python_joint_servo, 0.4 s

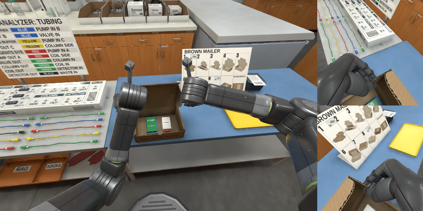R joints 74 38 -77 117 36 -100 157, 517 -136 986, 53 41 -74, 34 -91 -25, 0, tips 16 37 124, 22 50 125, 4 51 124, -12 50 121, -28 49 109. L joints 30 -9 -26 115 -33 -115 103, 497 94 987, 59 -31 -74, -19 -95 25, 0, tips 15 -38 124, 22 -52 125, 4 -52 124, -13 -51 120, -28 -51 110. Torso joints 308. Base. Head -3 46. Camera 86 -5 1398, 67 -3 -74, -5 -100 0
right.servo_j([1.290, 0.660, -1.341, 2.045, 0.626, -1.748, 2.743])
right.gripper.move(0.000)
right.move_thumb(0.016, 0.037, 0.124)
right.move_index(0.022, 0.050, 0.125)
right.move_middle(0.004, 0.051, 0.124)
right.move_ring(-0.012, 0.050, 0.121)
right.move_little(-0.028, 0.049, 0.109)
left.servo_j([0.532, -0.166, -0.454, 2.007, -0.574, -2.013, 1.801])
left.gripper.move(0.000)
left.move_thumb(0.015, -0.038, 0.124)
left.move_index(0.022, -0.052, 0.125)
left.move_middle(0.004, -0.052, 0.124)
left.move_ring(-0.013, -0.051, 0.120)
left.move_little(-0.028, -0.051, 0.110)
torso.move(0.308)
base.move(0.000, 0.000, 0.000)
head.move(-0.050, 0.801)

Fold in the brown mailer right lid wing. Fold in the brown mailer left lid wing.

right.servo_j([1.252, 0.633, -1.312, 2.056, 0.606, -1.780, 2.887])
right.move_thumb(0.017, 0.058, 0.116)
right.move_index(0.020, 0.039, 0.121)
right.move_middle(0.004, 0.049, 0.123)
right.move_ring(-0.012, 0.048, 0.120)
left.servo_j([0.512, -0.193, -0.468, 2.003, -0.599, -2.011, 1.945])
left.move_thumb(0.017, -0.055, 0.118)
left.move_index(0.021, -0.044, 0.121)
left.move_middle(0.004, -0.050, 0.123)
left.move_ring(-0.012, -0.050, 0.119)
head.move(-0.052, 0.800)
